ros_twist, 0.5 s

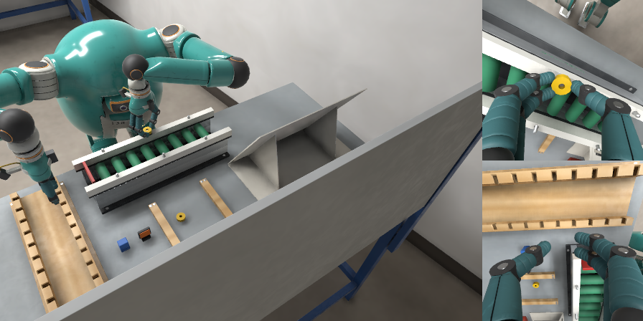R 481 -320 184, 1 0 -100, -100 -1 -1, 31, tips 0 -25 145, 12 24 146, -12 24 146. L 330 1 130, -1 0 -100, -41 91 1, 19, tips 0 19 145, 12 -18 146, -12 -16 146. Base. Camera 1206 -263 984, -53 39 -75, 55 84 5

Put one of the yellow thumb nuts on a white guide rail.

right_twist: {linear: {x: 0.000, y: 0.000, z: 0.000}, angular: {x: 0.00, y: 0.00, z: 0.00}}
right_gripper: {position: 0.032}
right_thumb: {thumb_x: 0.000, thumb_y: 0.000, thumb_z: 0.000}
right_index: {index_x: 0.000, index_y: 0.000, index_z: 0.000}
right_middle: {middle_x: 0.000, middle_y: 0.000, middle_z: 0.000}
left_twist: {linear: {x: 0.001, y: -0.002, z: 0.000}, angular: {x: 0.01, y: -0.01, z: 1.48}}
left_gripper: {position: 0.032}
left_thumb: {thumb_x: 0.000, thumb_y: 0.013, thumb_z: 0.001}
left_index: {index_x: 0.000, index_y: -0.008, index_z: 0.000}
left_middle: {middle_x: 0.000, middle_y: -0.013, middle_z: 0.000}
cmd_vel: {linear: {x: 0.000, y: 0.000}, angular: {z: 0.000}}
